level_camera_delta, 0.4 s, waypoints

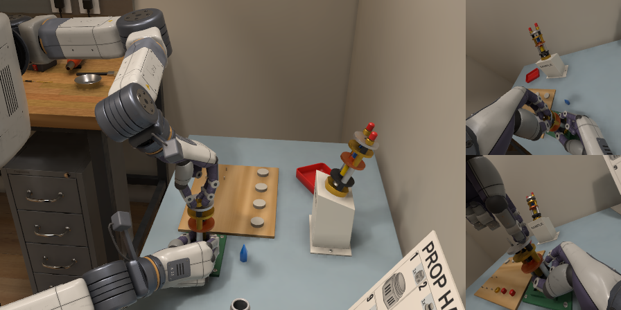R -57 611 744, 15 36 92, 99 -12 -12, 7, tips 22 31 124, 17 63 125, 6 43 72, -10 40 64, -21 39 58. L -59 509 731, 2 100 1, -81 2 -59, 5, tips 15 -36 124, 24 -56 125, 6 -57 126, -10 -42 56, -22 -42 51. Base. Camera 1475, 0 50 87, 100 -1 0

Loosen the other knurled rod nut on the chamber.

R500513500499499502501t493499500i498501500m501500499r500500500l500500499 L502501499500507500501t500502500i500498500m500498500r500500500l501500500 B500500500
